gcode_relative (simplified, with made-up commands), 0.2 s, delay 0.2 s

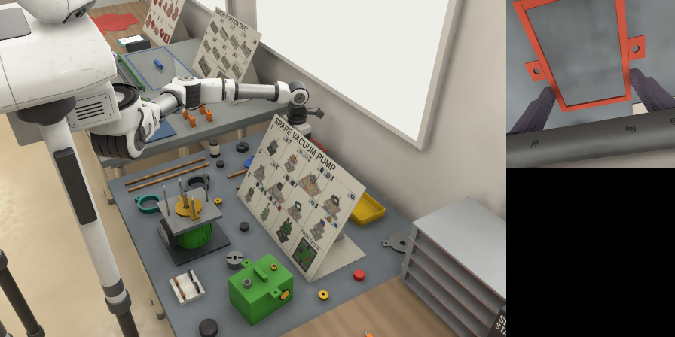R 842 144 52, 0 0 -100, 0 -100 0, 99. Base. Camera 112 -946 953, 36 71 -60, 88 -48 -3

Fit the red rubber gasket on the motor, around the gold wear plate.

G91 G1 X0.1 Y0.0 Z26.2 A0.0 B0.0 C0.0 S93.7
